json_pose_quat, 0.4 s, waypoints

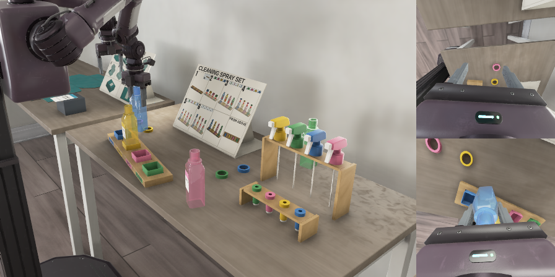R 431 30 175, 0 -1 -100, 34 -94 1, 50. L 477 347 236, 0 0 -100, 98 -17 0, 80. Base. Camera -292 -1340 679, 57 72 -40, 79 -62 0
{"right": {"position": [0.431, 0.030, 0.175], "rotation": [0.003, 0.985, 0.172, 0.000], "gripper": 0.050}, "left": {"position": [0.477, 0.347, 0.236], "rotation": [0.001, 0.766, 0.643, 0.000], "gripper": 0.080}, "base": [0.000, 0.000, 0.000]}

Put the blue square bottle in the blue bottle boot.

{"right": {"position": [0.402, 0.058, 0.175], "rotation": [0.000, 0.895, 0.446, -0.002], "gripper": 0.040}, "left": {"position": [0.478, 0.346, 0.237], "rotation": [0.001, 0.769, 0.639, 0.000]}}
